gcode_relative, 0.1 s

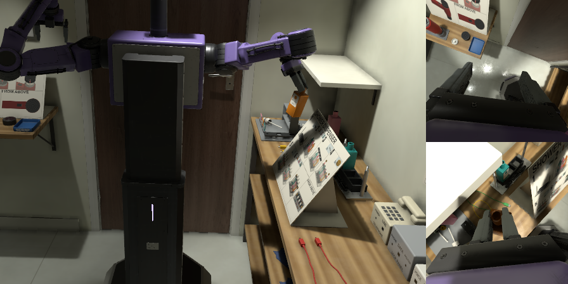R 206 -585 301, -39 -48 -79, -80 60 3, 22. L 257 449 450, 41 14 -90, 20 -98 -7, 94. Base. Camera -1540 -154 828, 91 -4 -41, -2 -100 5

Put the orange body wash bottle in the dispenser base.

T1 G91 G1 X-16.7 Y-2.8 Z17.4 A0.7 B2.7 C-2.1 S0.0
